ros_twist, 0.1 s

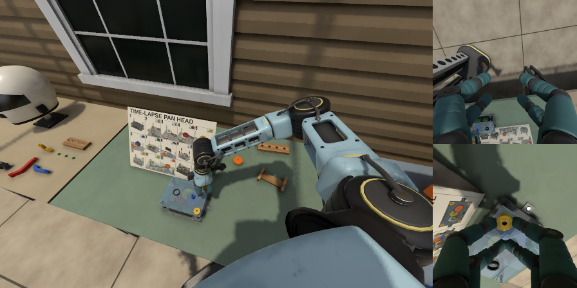R 400 -130 86, 1 11 -99, -99 15 1, 17, tips 18 -17 130, 19 16 131, -19 7 128, -19 -4 127. L 236 472 372, 0 0 -100, 82 57 0, 40, tips 19 28 131, 19 -28 131, -19 -28 131, -19 27 131. Base. Head -30 48. Camera 119 -39 675, 58 -33 -74, -50 -87 0

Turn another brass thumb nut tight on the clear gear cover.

right_twist: {linear: {x: 0.017, y: -0.004, z: 0.000}, angular: {x: 0.01, y: 0.03, z: -1.09}}
right_gripper: {position: 0.003}
right_thumb: {thumb_x: 0.008, thumb_y: 0.012, thumb_z: -0.002}
right_index: {index_x: -0.005, index_y: -0.017, index_z: -0.013}
right_middle: {middle_x: 0.000, middle_y: -0.013, middle_z: -0.009}
right_ring: {ring_x: 0.000, ring_y: 0.021, ring_z: -0.017}
left_twist: {linear: {x: 0.000, y: 0.000, z: 0.000}, angular: {x: 0.00, y: 0.00, z: 0.00}}
left_gripper: {position: 0.040}
left_thumb: {thumb_x: 0.000, thumb_y: 0.000, thumb_z: 0.000}
left_index: {index_x: 0.000, index_y: 0.000, index_z: 0.000}
left_middle: {middle_x: 0.000, middle_y: 0.000, middle_z: 0.000}
left_ring: {ring_x: 0.000, ring_y: 0.000, ring_z: 0.000}
cmd_vel: {linear: {x: 0.000, y: 0.000}, angular: {z: 0.00}}
head: {pan: 0.00, tilt: 0.00}
